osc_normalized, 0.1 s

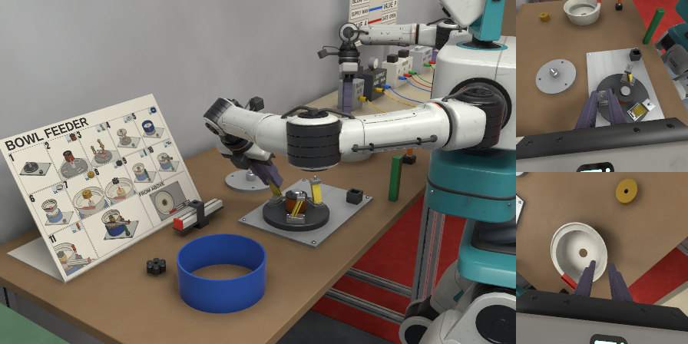R 465 -426 90, -9 24 -97, 33 -91 -26, 30. L 480 135 91, -17 -62 -76, -98 18 7, 21. Base. Camera -4 1279 640, 38 -84 -39, -91 -42 0

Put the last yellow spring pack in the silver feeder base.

[0.000, 0.000, 0.000, 0.000, 0.000, 0.000, 0.53, 0.004, 0.000, -0.002, 0.006, 0.003, -0.006, 1.00, 0.000, 0.000, 0.000]
